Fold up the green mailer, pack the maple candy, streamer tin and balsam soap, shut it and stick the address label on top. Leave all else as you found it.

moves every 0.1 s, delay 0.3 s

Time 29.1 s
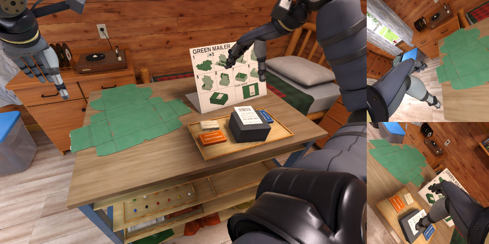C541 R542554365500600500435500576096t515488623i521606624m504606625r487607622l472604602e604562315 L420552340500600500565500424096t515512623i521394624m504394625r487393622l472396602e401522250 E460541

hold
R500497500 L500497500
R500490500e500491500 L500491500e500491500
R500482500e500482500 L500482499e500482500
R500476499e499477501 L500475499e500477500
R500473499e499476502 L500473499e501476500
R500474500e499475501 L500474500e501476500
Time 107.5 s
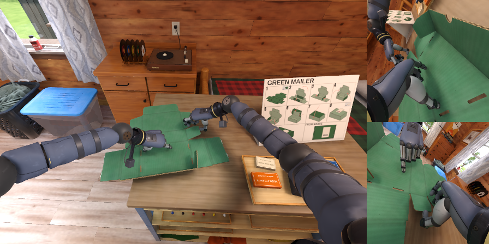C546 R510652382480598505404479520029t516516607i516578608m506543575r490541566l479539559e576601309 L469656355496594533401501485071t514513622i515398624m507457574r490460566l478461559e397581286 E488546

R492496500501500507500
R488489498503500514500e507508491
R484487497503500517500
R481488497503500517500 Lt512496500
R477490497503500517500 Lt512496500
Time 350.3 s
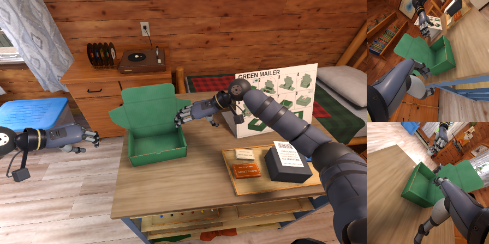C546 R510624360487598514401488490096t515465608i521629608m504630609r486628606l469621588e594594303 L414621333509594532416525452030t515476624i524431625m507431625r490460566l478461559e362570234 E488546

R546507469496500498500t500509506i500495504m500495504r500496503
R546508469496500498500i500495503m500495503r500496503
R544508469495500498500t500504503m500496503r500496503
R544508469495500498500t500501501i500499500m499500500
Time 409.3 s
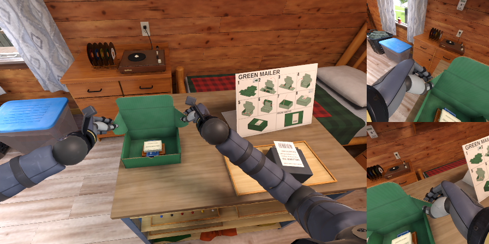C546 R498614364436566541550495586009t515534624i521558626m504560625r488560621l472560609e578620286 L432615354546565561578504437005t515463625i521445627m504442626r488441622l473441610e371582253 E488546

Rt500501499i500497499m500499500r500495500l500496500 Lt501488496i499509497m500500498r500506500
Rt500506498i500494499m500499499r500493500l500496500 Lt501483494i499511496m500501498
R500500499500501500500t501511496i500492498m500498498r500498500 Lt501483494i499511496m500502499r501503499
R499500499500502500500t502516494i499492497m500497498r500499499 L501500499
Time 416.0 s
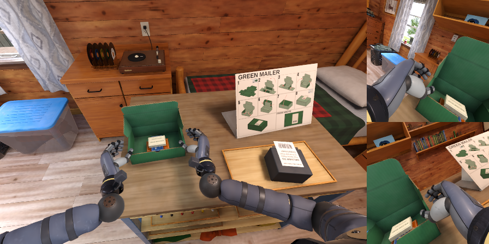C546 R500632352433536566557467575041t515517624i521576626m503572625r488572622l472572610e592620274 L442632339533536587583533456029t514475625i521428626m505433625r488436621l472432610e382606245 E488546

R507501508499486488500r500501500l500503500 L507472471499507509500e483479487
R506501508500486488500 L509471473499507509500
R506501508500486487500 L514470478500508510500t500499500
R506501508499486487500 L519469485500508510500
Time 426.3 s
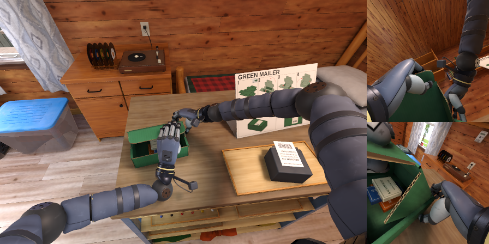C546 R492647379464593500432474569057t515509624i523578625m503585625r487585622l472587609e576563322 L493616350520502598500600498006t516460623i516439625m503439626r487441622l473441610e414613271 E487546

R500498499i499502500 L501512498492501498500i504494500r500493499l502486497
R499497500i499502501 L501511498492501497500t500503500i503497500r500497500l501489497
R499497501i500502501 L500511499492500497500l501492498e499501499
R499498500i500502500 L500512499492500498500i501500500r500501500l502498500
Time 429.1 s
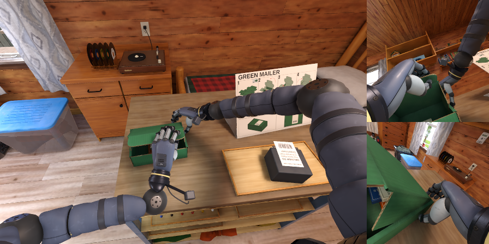C546 R492645379465593499430475567060t515509624i521584625m503585625r487585622l472587609e577560322 L491616342528529592508594468002t516455619i521442623m504434623r487427621l472433609e405613265 E488546

L498483507496500499500r500503500
L499488505t501489496i499514495
L500495502t500492497i499512496r500502500l500501500e498495505
Lt500494499i499511497m500500501e499497503
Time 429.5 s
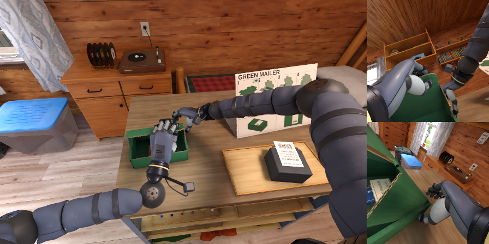C546 R492645379465594498430475567061t515509624i521584625m503585625r487585622l472587609e576561323 L491609344529533590510592463000t517455620i521443624m504438623r487430621l472435609e403611266 E488546

Rt501501500 Lt500496499i499510497m500499501
Lt500497499i500509497
Rt501502500 Lt499500500i500508498m500499501
R502500499 L500501500499501500500i500504499
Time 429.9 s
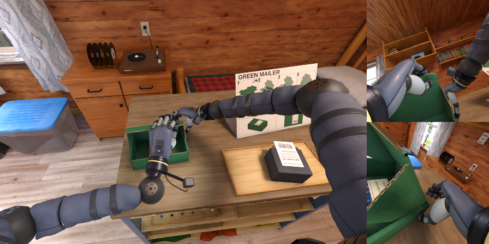C546 R493645379465594498430475567061t515509624i521584625m503585625r487585622l472587609e576560323 L491607345529534589510592462000t516456621i521443625m504438623r487433621l472437609e402609268 E488546

R504500496500502500500 L500500501495502499500t500499500i499500500m500501500
R506500494500504500500 L499499502493503499500t500500499i499498500m500500499r500499500l500499500
R507500493500504500500t500499500 L499499501492503499500t500501500i500497500m500498500r500497500l500497500
R506500493500503500500 L499498499493503499500t500503500i500496500m500496500r500495500l500495500
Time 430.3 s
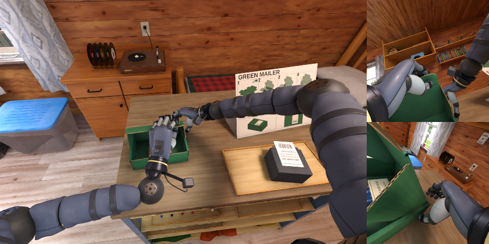C546 R493645378465594498430475567059t515510624i521584625m503585625r487585622l472587609e577561323 L491607345530535589510591460003t516458622i521443626m504437624r487433621l472437609e402609267 E488546

R503500493 L500493496t500508501i500492499m500494500r500494500l500494500
R500500493 L501490493t499511502i500493500m500496501r500497500l500496500
R499500492 L501489491t499510502m500499501r500501500
R499500493 L501492493t499508502r500505500
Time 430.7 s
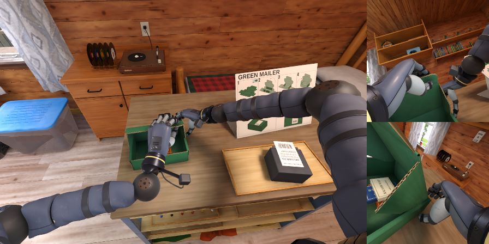C546 R495645376465594500434475570060t515510624i521584625m503585625r487585622l472587609e581561321 L490607345534544583509586451008t516459622i521439626m504435624r487429621l472433609e399607268 E488546

L501496496
hold
Lt500502500
hold
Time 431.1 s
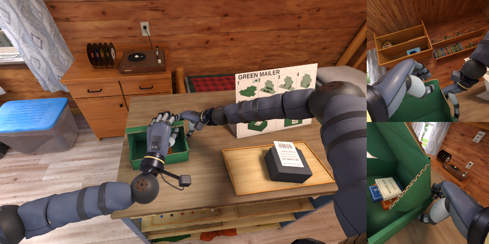C546 R495645373465594500434475570060t515509624i521584625m503585625r487585622l472587609e583561320 L491603342534544583509586451024t515471624i521433626m504433625r487430621l472430609e399606268 E488546

Lt500495500i500506500m500504501r500504501l500505500
Lt500495500
Lt500495500i500506500m500505500r500505500l500505500
L500500500501500500500t500496500i500506500m500506500r500506500l500505500
L500501500t500496500i500506500m500506500r500506500l500505500
L500501500t500496500i500507500m500505500r500505500l500505500
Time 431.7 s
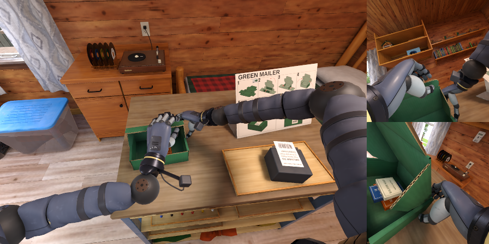C546 R495645373465594500434475570060t515509624i521584625m503585625r487585622l472587609e583561320 L491603342534544583509586451019t515470624i521437626m504436626r487434622l472434609e399606267 E488546

R500500499500499500500 L500501500501499500500t500496500i500507500m500506500r500506500l500505500
Lt500496500m500506500r500506500l500505500
L500501501t500495500i500504499m500506500r500506500l500505500
L500501501501500500500t500498499i500505498m500501499r500506500l500506500e499497503
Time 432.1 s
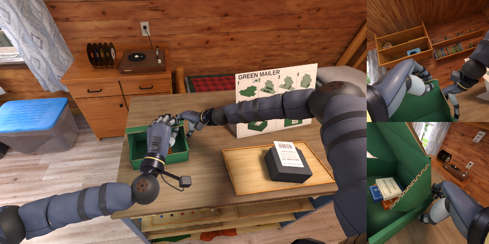C546 R495645373465594500434475570060t515509624i521584625m503585625r487585622l472587609e583561320 L491603342534543584509587451007t515465624i521444626m504443626r487441622l472440609e399607267 E488546

Lt501485495i499511496m500503498r500506500l500507500e499498502
Lt503474488i499517493m501506496r501504498
Lt504468484i498519492m501508496r501506497
Ll502503499
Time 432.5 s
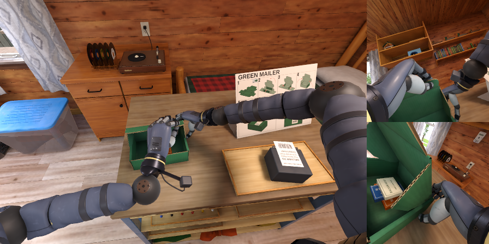C546 R495645373465594500433475570060t515509624i521584625m503585625r487585622l472587609e583561320 L491603342534542584510588453000t515463625i521448626m504448626r487448622l472446609e399607268 E488546

Li501520491
L500501500i498519491
Li497518492
hold
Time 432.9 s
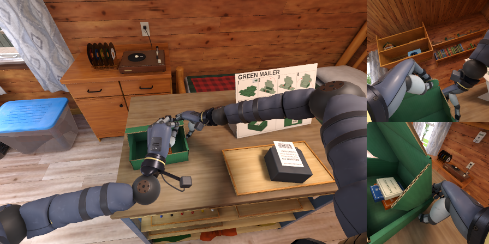C546 R495645373465594500433475570060t515509624i521584625m503585625r487585622l472587609e583561320 L491603342533542585509588453000t516461624i521450626m504449625r487450622l472450610e399606268 E487546

L500501500501500500500
L500503500507499501500
L500507500514499502500
L500509500518500503500
L500511501519500504500e506504500
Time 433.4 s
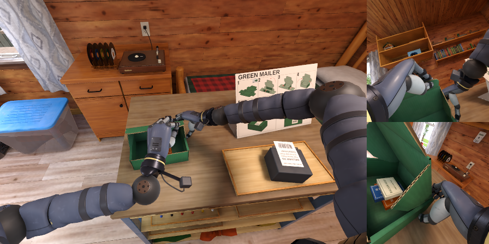C546 R495645373465594500433475570060t515509624i521584625m503585625r487585622l472587609e583561320 L491603342534541585509588454000t516462624i522450626m505449625r487450622l472450610e399606268 E488546

R499500499 L499513504519500504500e508503504
Ri501497500 L498514506518500503500e510503505
Ri501496500 L498515508516500503500
Ri501494500 L498516509512500502500t501469484m500505497r502506497l499502499
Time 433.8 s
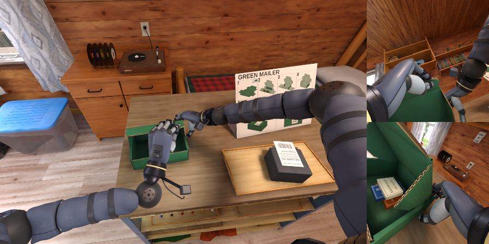C546 R495645373465594500433475570061t515509624i521586625m503585625r487585622l472587609e583561321 L491606342532522592505597475000t517461624i522450626m505450624r487451622l473451609e401609266 E487546

R499500498 L497516511509500501500
R499500497i502492500 L497516512506500501500
Ri502490500 L497516513504500501500
Ri502490500 L497515512503500500500i497515493m500505498r501507496l501503499
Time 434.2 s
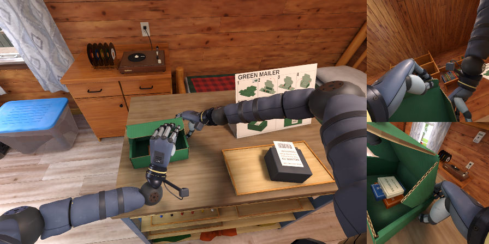C546 R495645373465594500433475570062t515509624i520589625m503585625r487585622l472587609e583561321 L491609343531503595500600497000t517461624i522450626m505449625r487450622l473450609e405610268 E488546

Ri502489500 L498512509i498513494
Ri502488500 L499509507499501499500
Ri503487500
R499500497500498501500i503486500
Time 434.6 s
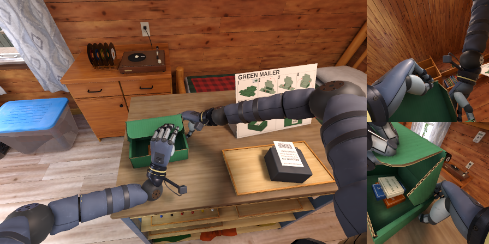C546 R495644373465594501434475570062t515509624i520589625m503585625r487585622l472587609e583561321 L490614347531492595497600509000t514464624i522452625m504448625r487447623l472449610e409611270 E488546

Lt506467484m501509496
R499501497i502487500 Li501518491m501510495r502507497
Ri502486499 L500507504t505472488i501517492m501509496r502506497l502504499
L499508502494501498500t502487496i500506497m500504498r501503499l501502499
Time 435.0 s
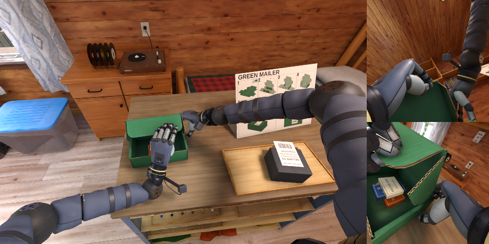C546 R495644373465594501434475571062t515509624i521588625m503585625r487585622l472587609e583561321 L490614348531490595497599511000t513463624i518451625m503446626r486445623l471448610e410611271 E488546

Ri501485499 L499509499491500498500t500501500i498499500m500499500r499499500l500499500
L499509497490500498500t500501500i498498500m500498500r499498500l500499500
L499508498491499498500t501501499i499497500m500498499r500498500l501499499
L500507499492499498500t501501499i499497500m500498499r500499499l502500499
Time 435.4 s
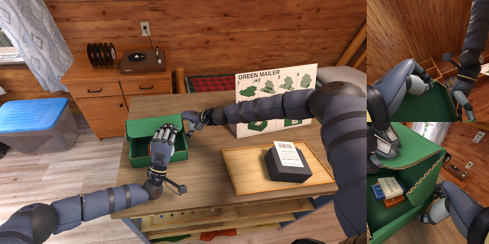C546 R495644373465594501434474570060t515509624i521584625m503585625r487585622l472587609e583561320 L490615347530492595498600509002t512465625i519451625m503445626r487444623l471447610e410612270 E488546

Ri501494500 L501507499492499498500t502507499i499484501m500492499r501498498l501484498
Ri501495500 L501508498491498498500t503516499i501479500m501488499r500487498l502476498
Ri501496500 L501508497489498498500t503520500i502480500m501483499r501484497l500478499
Ri500497500 L502508496489498498500t501511500i503486499m501484498r502487497l500486500
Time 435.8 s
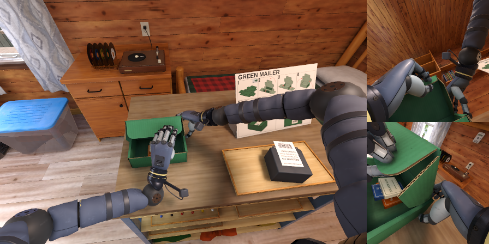C546 R495644373464593500433474570058t515509624i522579625m503585625r487585622l472587609e583561320 L489617346528501596500600499010t512469624i518447625m503440626r486437624l472444610e408613268 E488546

Ri500498500 L502507496489498498500m501485498r503489497l499495500
Ri500498500 L502508496489498498500l500499500
Ri500499500 L503508495489498498500
Ri501500500 L503508496489497499500i501501500m499505501r500499500e501503497
